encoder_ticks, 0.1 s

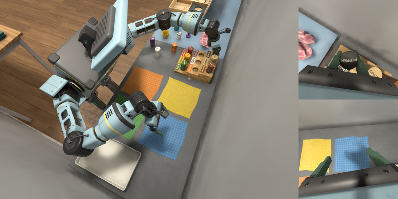R joints 136 32 -80 94 80 -86 47, 618 -122 223, 48 13 -87, 26 -97 0, 110. L joints -41 131 71 49 91 -66 24, 707 559 132, 43 18 -88, 39 -92 0, 41. Torso joints 326. Base. Camera 692 -337 927, -25 37 -89, 87 49 -4
3593,2411,1138,3117,2963,1071,2587,110,1579,3540,2859,2606,3086,1292,2320,41,326,0,0,2048

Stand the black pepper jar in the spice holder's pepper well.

3593,2411,1138,3118,2963,1071,2588,110,1577,3538,2858,2612,3084,1296,2324,31,327,0,0,2048
